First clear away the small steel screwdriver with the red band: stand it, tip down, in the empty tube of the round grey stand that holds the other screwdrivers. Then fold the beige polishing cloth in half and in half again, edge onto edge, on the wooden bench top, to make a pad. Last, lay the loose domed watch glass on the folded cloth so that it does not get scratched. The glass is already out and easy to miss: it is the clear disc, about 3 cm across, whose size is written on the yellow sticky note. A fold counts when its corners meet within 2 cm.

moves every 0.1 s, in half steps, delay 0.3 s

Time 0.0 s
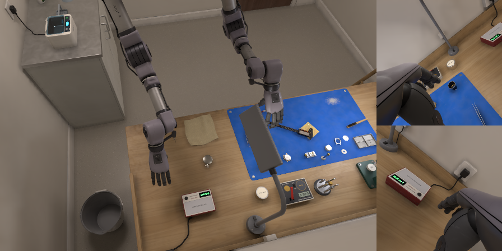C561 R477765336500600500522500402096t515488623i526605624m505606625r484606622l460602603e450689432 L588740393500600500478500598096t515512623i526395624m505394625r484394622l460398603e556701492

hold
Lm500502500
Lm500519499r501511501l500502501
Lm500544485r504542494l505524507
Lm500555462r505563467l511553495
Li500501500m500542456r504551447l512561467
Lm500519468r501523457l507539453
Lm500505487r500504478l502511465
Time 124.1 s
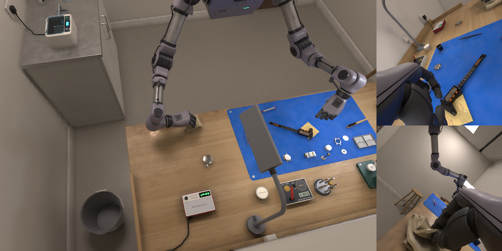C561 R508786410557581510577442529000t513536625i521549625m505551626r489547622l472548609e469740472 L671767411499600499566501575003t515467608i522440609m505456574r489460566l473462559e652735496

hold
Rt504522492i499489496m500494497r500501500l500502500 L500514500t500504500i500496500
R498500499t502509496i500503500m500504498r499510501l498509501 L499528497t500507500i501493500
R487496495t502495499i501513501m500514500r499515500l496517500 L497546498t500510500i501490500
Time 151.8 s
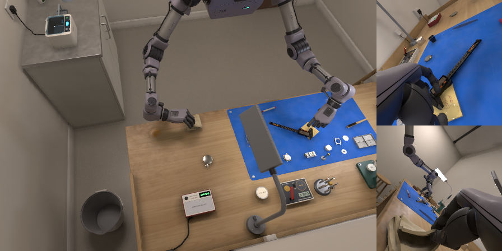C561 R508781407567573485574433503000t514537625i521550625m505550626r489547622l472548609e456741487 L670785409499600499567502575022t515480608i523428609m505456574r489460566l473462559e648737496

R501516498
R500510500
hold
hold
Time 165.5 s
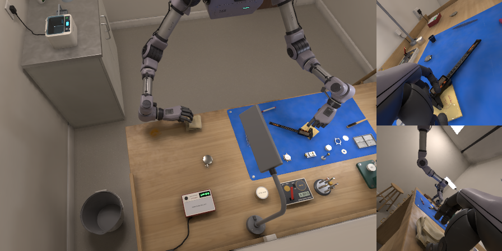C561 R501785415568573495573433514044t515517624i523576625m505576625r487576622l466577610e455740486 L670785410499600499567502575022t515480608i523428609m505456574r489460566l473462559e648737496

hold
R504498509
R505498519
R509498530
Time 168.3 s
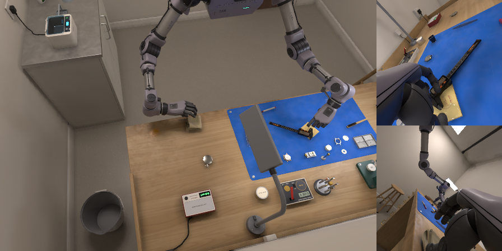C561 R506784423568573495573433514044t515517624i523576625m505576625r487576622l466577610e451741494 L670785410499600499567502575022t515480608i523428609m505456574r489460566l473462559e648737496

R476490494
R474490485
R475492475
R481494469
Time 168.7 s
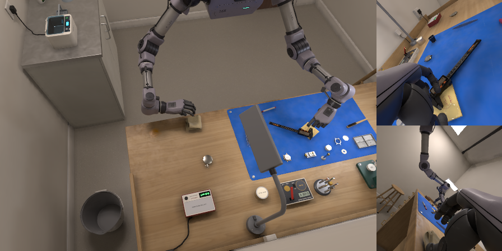C561 R504783424568573495573433514044t515517624i523576625m505576625r487576622l466577610e449739495 L670785410499600499567502575022t515480608i523428609m505456574r489460566l473462559e648737496

R485496469
R489498475
R491498483
hold
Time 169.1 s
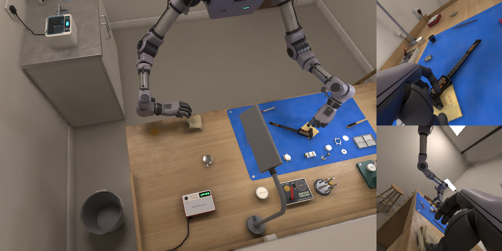C561 R498781419568573495573433514044t515517624i523576625m505576625r487576622l466577610e449737491 L670785410499600499567502575022t515480608i523428609m505456574r489460566l473462559e648737496

hold
R500500500
hold
R501500498t500502500i500499500m500498500r500498500
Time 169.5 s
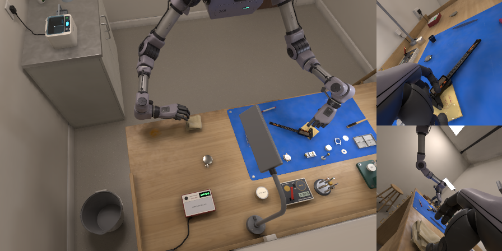C561 R496781416568573496573433514044t515517624i523576625m505576625r487576622l466577610e451737487 L670785410499600499567502575022t515480608i523428609m505456574r489460566l473462559e648737496

R504500493500504500500t500505500i500495500m500495500r500495500l501497500
R508502486500506500500
R513504477500508500500t500504500i500496500m500495500r500495500
R516504470500510500500t500504500i500497500l501497500
R516504470500512500500t500500501i500501500m500501500r500498500l501497500
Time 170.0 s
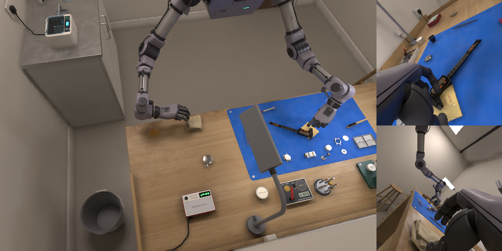C561 R497781415568573494573433513038t515520624i523573625m505573625r487573622l466575610e451737486 L670785410499600499567502575022t515480608i523428609m505456574r489460566l473462559e648737496

R516504472500512500500t500506499i500497499m500499499l501496500
R512504479500508500500t500499500i500499500m500499500l500500499
R509504484498506499500t500503499i500499500m500499500l500499500
R505500491t501508499i500497500m500498500
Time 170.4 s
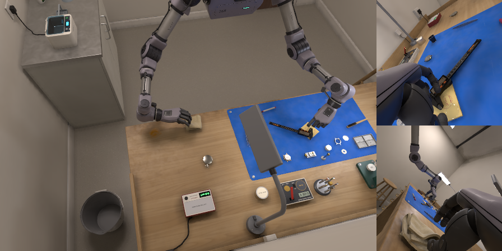C561 R500782409567573490574433507033t515523624i523571625m505571625r487570622l467572610e454738484 L670785410499600499567502575022t515480608i523428609m505456574r489460566l473462559e648737496

Rt500499500i500501500m500501500l500499500
Rt500504500i500498500m500498500
Rt499496501i500501501m500500501
hold
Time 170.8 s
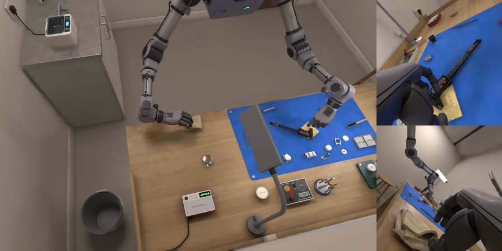C561 R502782406567573487574433505025t516529623i522568625m505569625r487569622l467571610e456739483 L670785410499600499567502575022t515480608i523428609m505456574r489460566l473462559e648737496

Ri500501500
Rt500498500
R506502501
R512502500
R516504500
R516502500
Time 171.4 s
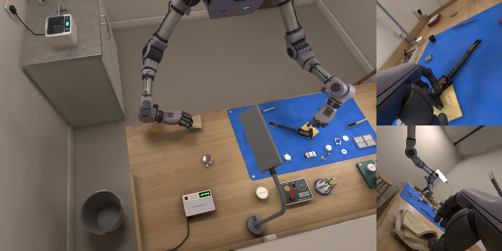C561 R502782406567573487574433505029t515525624i522569625m505569626r487569622l467570609e456739483 L670785410499600499567502575023t515480608i523428609m505456574r489460566l473462559e648737496

R513502501
R512502500
R510502499
R510500499
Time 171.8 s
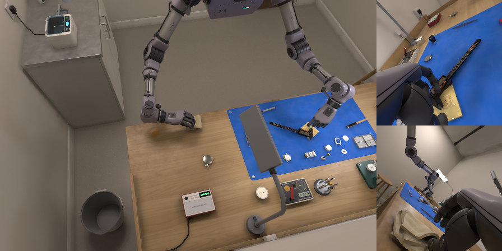C561 R505783406567573487574433505029t515525624i522569625m505569626r487569622l467570609e457740484 L670785410499600499567502575022t515480608i523428609m505456574r489460566l473462559e648737496

R506500501
hold
hold
hold
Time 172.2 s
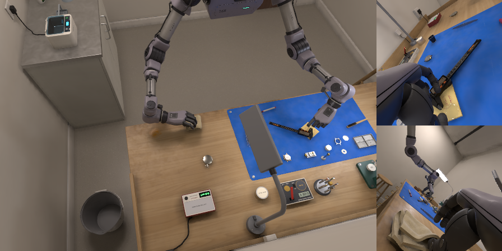C561 R507783405567573487574433505029t515525624i522569625m505569626r487569622l467570609e458741484 L670785410499600499567502575022t515480608i523428609m505456574r489460566l473462559e648737496

R500502500t500501500i500499500m500497499r500498500l500498500
R498506499t500505500i500496500m500494499r500495500l501495500
R498506499m500494500r500495500
Rt500504500i500496500m500495500r500495500l501495500
R500504500t500504500i500496500m500495500r500495500l501495500
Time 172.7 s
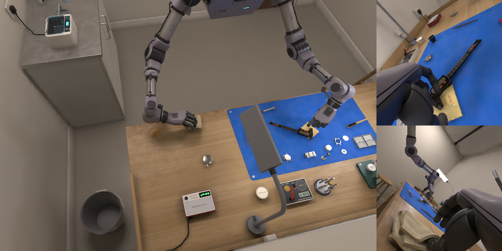C561 R507783406567573487574433505028t515525624i522568625m505567625r487568622l467569609e458741484 L670785410499600499567502575022t515480608i523428609m505456574r489460566l473462559e648737496

R498504499i500496500m500495500r500495500l501495500
R498504499t500504500i500496500m500495500r500495500l501495500
Rt500504500i500495500m500495500r500495500l501495500
Rt500504500i500495500m500495500r500495500l501495500
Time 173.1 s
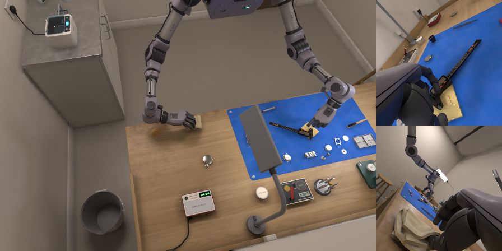C561 R507784406567573487574433505016t515531624i522563625m505560625r488562622l469563609e459741484 L670785410499600499567502575022t515480608i523428609m505456574r489460566l473462559e648737496

Rt500504500i500495500m500495500r500494500l501495500
Rt500504500i500495500m500495500r500494500l501495500
Rt500504500i500495500m500495500r501494500l501495500
Rt500505500i500495500m500494500r501494500l501495500
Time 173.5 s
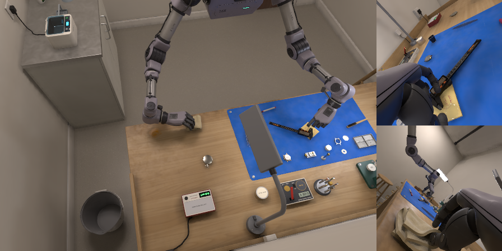C561 R507785405567573487574433505006t515535624i521558625m505554625r488556622l470556609e459741483 L670785410499600499567502575022t515480608i523428609m505456574r489460566l473462559e648737496

Rt500506500i499494500l501496500
Rt500507500i499494499
Rt501509497m500495497
Rt502519494i499491497m500493496
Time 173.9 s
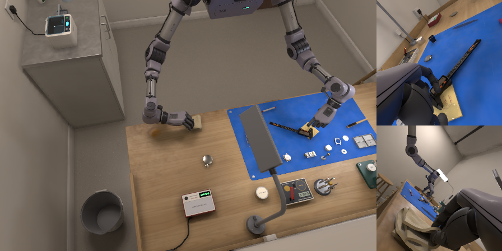C561 R507785405567573487574433505000t515537625i521553626m505550627r489548622l471551610e459741483 L670785410499600499567502575022t515480608i523428609m505456574r489460566l473462559e648737496

Rt503527489i499486494m500491495
R499500497508502502500t503528489i499485494m500491495
R499500493516502504500
R501500489523504504500
R501500489525504505500
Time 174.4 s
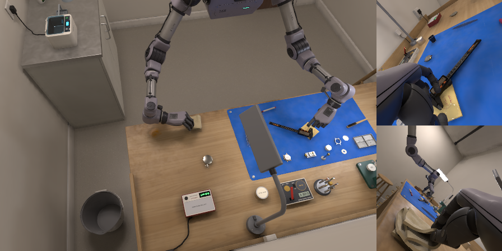C561 R507785405567573487574433505000t515537626i521551626m505550627r489547622l472549610e459741483 L670785410499600499567502575022t515480608i523428609m505456574r489460566l473462559e648737496

R500500491527504506500
R499500490527504506500
R501500489527504506500
R501500489525504505500
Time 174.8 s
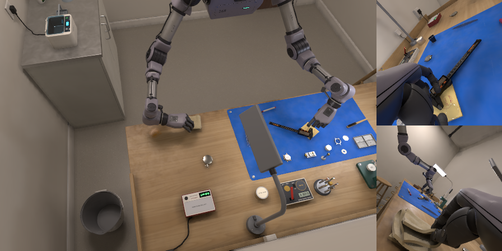C561 R507785404565576496576435493000t514538626i521551626m505550627r489547622l472549609e461741481 L670785410499600499567502575022t515480608i523428609m505456574r489460566l473462559e648737496

R500500488525504505500
R500500488527504506500
R501500489525504505500
R500500491523504504500
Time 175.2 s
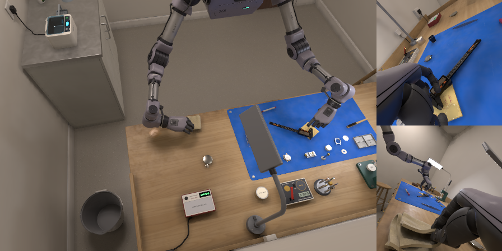C561 R507785402562578509578441479000t514538626i521551626m505550627r489547622l472549609e464740477 L670785410499600499567502575022t515480608i523428609m505456574r489460566l473462559e648737496

R498500495514502503500
R499500497
hold
R500500500500500500500
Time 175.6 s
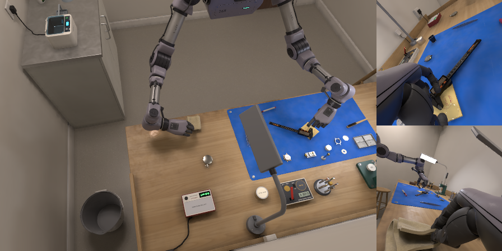C561 R507785401560577522578448466000t514538626i521550626m505550627r489547622l472549609e467739472 L670785410499600499567502575022t515480608i523428609m505456574r489460566l473462559e648737496

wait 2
R501500498506500501500
R502500497515500502500
R503500495520500502500
R503500495521500503500
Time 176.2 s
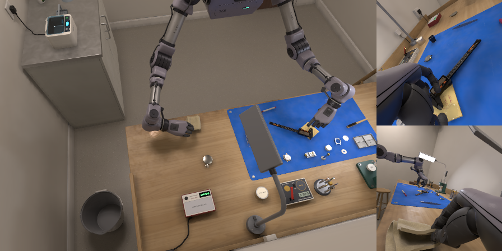C561 R507785400560577524579449465000t514538626i521550626m505550627r489547622l472549609e468739471 L670785410499600499567502575022t515480608i523428609m505456574r489460566l473462559e648737496

R500502496523500504500
R501500494523500504500
R501500494520500504500
R503500495519500503500
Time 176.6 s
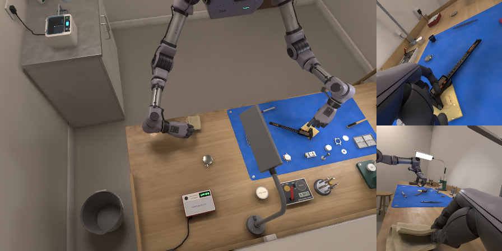C561 R507785400559574534579455459000t514538626i521550626m505550627r489547622l472549609e471737466 L670785410499600499567502575022t515480608i523428609m505456574r489460566l473462559e648737496

R501500498512500502500
R500500500506500501500
hold
R500500500
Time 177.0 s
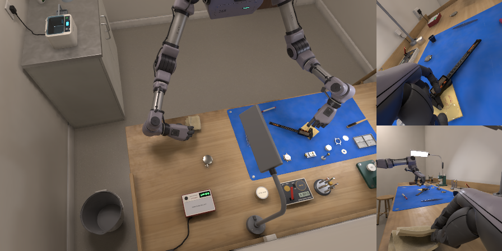C561 R507785399557569545580464452000t514538626i521550626m505550627r489547622l472549609e474733460 L670785410499600499567502575022t515480608i523428609m505456574r489460566l473462559e648737496

hold
Rt504526490i499488495m500492496r500501500
R503500499t503514494i500499499m500500497r499507500l499507501
R504500497t502498498i501509500m500509498r499512501l497516501
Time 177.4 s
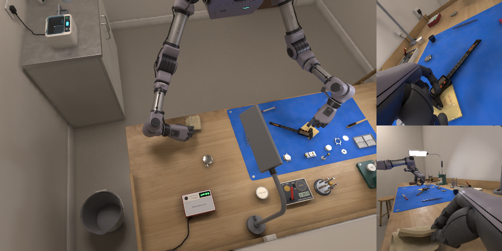C561 R507785399557568546580466451000t514538626i521550626m505550627r489547622l472549609e475732459 L670785410499600499567502575022t515480608i523428609m505456574r489460566l473462559e648737496

R505498496t501491499i501513500m500515499r499514500l497514500
R505498496t501489500i501515499m500513500r499509500
R506498497m500509500r499508499l499504499
Rt500497500i500505500m500503500l499503499
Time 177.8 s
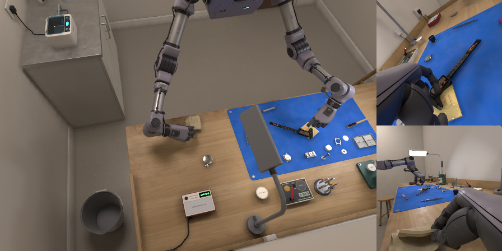C561 R508785399557568546580466451000t514538625i521552626m505553625r489553622l470555610e475732459 L670785410499600499567502575022t515480608i523428609m505456574r489460566l473462559e648737496

R503500499
Ri500499500
hold
hold
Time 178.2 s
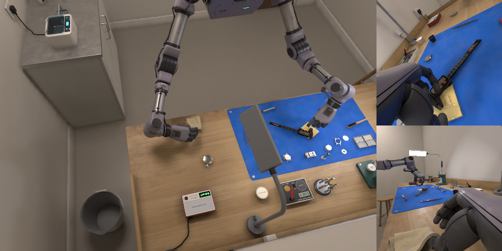C561 R509784398557568546580466451024t515528625i522566625m505566625r488564622l468565609e476732458 L670785410499600499567502575022t515480608i523428609m505456574r489460566l473462559e648737496

R497498496t500497500i500503500m500503500r500503500l499503500
R492496493t500494500i501506500m500506500r499507500l499507500
R489496491t500491500i501509500m500509500r499510500l498509500
R485498494497500501500t500492500i501508500m500508500r499508500l498508500
R488498498494498499500
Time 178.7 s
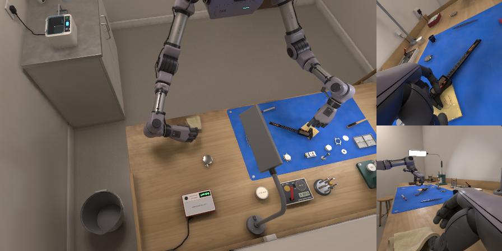C561 R508784398557568546580466451025t515527624i522567625m505567625r487567621l468568609e476731458 L670785410499600499567502575022t515480608i523428609m505456574r489460566l473462559e648737496

R486498504488496498500t500497500
R489496508478494495500
R488496514470494492500
R488496518468494491500
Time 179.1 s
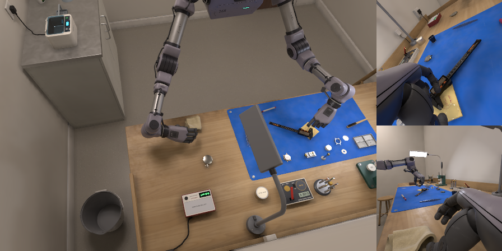C561 R506784397557569545581464453043t515518624i523576625m505576625r487576621l466577609e476728455 L670785410499600499567502575023t515480608i523428609m505456574r489460566l473462559e648737496

R487496520466492491500
R487498520468492491500
R488500521468492491500
R491504525466492491500
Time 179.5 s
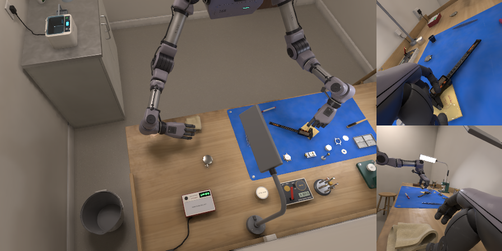C561 R503783400559575532580451467044t515517624i523576625m505576625r487576621l466577609e471733462 L670785410499600499567502575022t515480608i523428609m505456574r489460566l473462559e648737496

R492506527466492491500
R493508528466492491500
R496510528466492491500
R496510528468494491500
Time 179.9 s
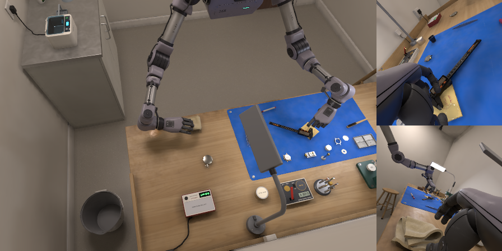C561 R501783404562577517579440485044t515517624i523576625m505576625r487576621l466577609e465736470 L670785410499600499567502575022t515480608i523428609m505456574r489460566l473462559e648736496

R495510525472494493500
R496508520476494494500
R498506512482496495500
R499502506
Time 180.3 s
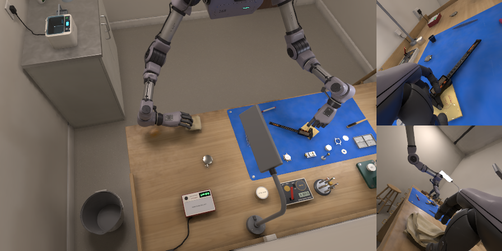C561 R500785409566575501575434505044t515517624i523576625m505576625r487576621l466577609e460739478 L670785410499600499567502575022t515480608i523428609m505456574r489460566l473462559e648737496

hold
hold
R500500500
hold
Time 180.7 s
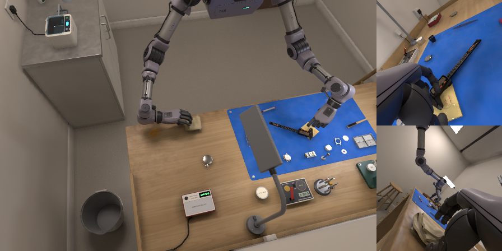C561 R500786411568573495573433513044t515517624i523576625m505576625r487576621l466577609e458739481 L670785410499600499567502575022t515480608i523428609m505456574r489460566l473462559e648737496

R506500501
R512500502
R513498505
R509496505
R507496504
R507494504
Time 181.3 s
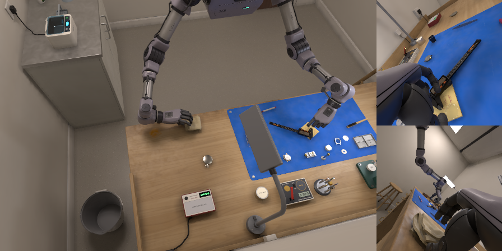C561 R501786411568573495573433513044t515517624i523576625m505576625r487576621l466577609e458740482 L670785410499600499567502575022t515480608i523428609m505456574r489460566l473462559e648737496

R506494506
R503494506
R502498508
R504500509
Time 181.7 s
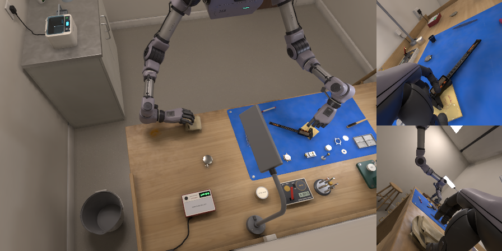C561 R503785412568573495573433513044t515517624i523576625m505576625r487576621l466577609e457740483 L670785410499600499567502575022t515480608i523428609m505456574r489460566l473462559e648737496

R504500509
R505498507
R505498507
R503500506
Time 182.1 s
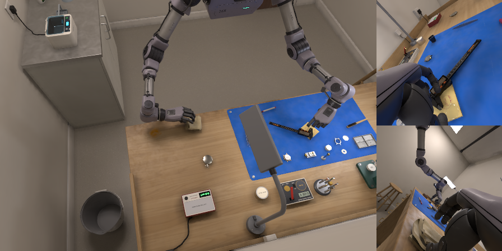C561 R504784414568573495573433513044t515517624i523576625m505576625r487576621l466577609e456741485 L670785410499600499567502575022t515480608i523428609m505456574r489460566l473462559e648737496

R502500505
hold
R500500500
hold
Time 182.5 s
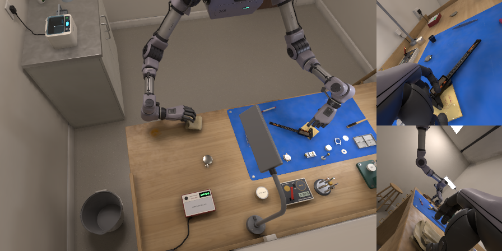C561 R504784416568573495573433513044t515517624i523576625m505576625r487576621l466577609e455741487 L670785410499600499567502575022t515480608i523428609m505456574r489460566l473462559e648737496

hold
R501498503
R500496504
R499496506
R499498506
